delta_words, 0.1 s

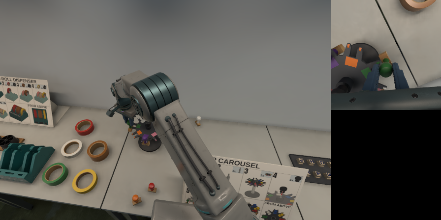R -192 650 547, 0 100 1, -86 -1 51, 26. Base. Camera 812, 0 71 70, 100 0 0

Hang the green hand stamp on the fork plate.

R right 17 down 2 near 4 tipaway 0 close 26
